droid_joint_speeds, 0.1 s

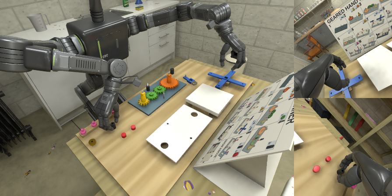R joints 130 42 -127 119 -99 96 -35, 456 -277 37, 0 0 -100, 26 -96 0, 26, tips 15 26 125, 24 67 126, 6 67 125, -10 41 66, -22 39 59. L joints 114 42 -96 75 83 -63 39, 676 240 141, 0 -12 -99, -100 0 0, 35, tips 16 -22 124, 24 -71 126, 6 -72 126, -10 -40 66, -21 -39 59. Torso joints 180. Base. Camera 879 -467 519, -57 52 -64, 72 69 -8

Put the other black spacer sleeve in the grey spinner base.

[0.00, 0.00, 0.00, 0.00, 0.00, 0.00, 0.00, 0.82, 0.000, 0.018, 0.000, 0.000, -0.016, 0.000, 0.000, -0.016, 0.000, 0.000, 0.000, 0.000, 0.000, 0.000, 0.000, 0.00, 0.00, 0.00, 0.00, 0.00, 0.00, 0.00, 0.64, 0.000, 0.000, 0.000, 0.000, 0.000, 0.000, 0.000, 0.000, 0.000, 0.000, 0.000, 0.000, 0.000, 0.000, 0.000, 0.000, 0.000, 0.000, 0.00]
